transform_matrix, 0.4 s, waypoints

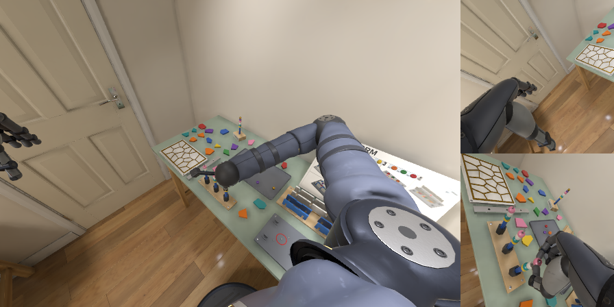R 454 -223 133, 0 0 -100, 82 -58 0, 5, tips 17 32 106, 18 60 108, 6 45 65, -10 42 57, -22 41 52. L 549 217 439, 0 0 -100, -100 0 0, 96, tips 15 12 123, 21 -106 124, 4 -106 125, -13 -107 122, -28 -104 102. Base. Head -31 44. Camera 121 -42 668, 62 -37 -69, -51 -86 0
right matrix: 0.577 0.817 0.000 0.454 0.817 -0.577 0.003 -0.223 0.003 -0.002 -1.000 0.133; gripper: 0.005; thumb: 0.017 0.032 0.106; index: 0.018 0.060 0.108; middle: 0.006 0.045 0.065; ring: -0.010 0.042 0.057; little: -0.022 0.041 0.052
left matrix: 0.001 -1.000 -0.001 0.549 -1.000 -0.001 0.000 0.217 0.000 0.001 -1.000 0.439; gripper: 0.096; thumb: 0.015 0.012 0.123; index: 0.021 -0.106 0.124; middle: 0.004 -0.106 0.125; ring: -0.013 -0.107 0.122; little: -0.028 -0.104 0.102
base: 0.000 0.000 0.000
head: -0.538 0.759

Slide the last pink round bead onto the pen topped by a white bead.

right matrix: 0.577 0.817 0.000 0.454 0.817 -0.577 0.004 -0.223 0.003 -0.002 -1.000 0.121; gripper: 0.000; thumb: 0.017 0.035 0.105; index: 0.019 0.055 0.106; middle: 0.006 0.044 0.066; ring: -0.010 0.041 0.058; little: -0.021 0.040 0.053
left matrix: 0.001 -1.000 -0.001 0.549 -1.000 -0.001 0.000 0.216 0.000 0.001 -1.000 0.439
head: -0.535 0.760
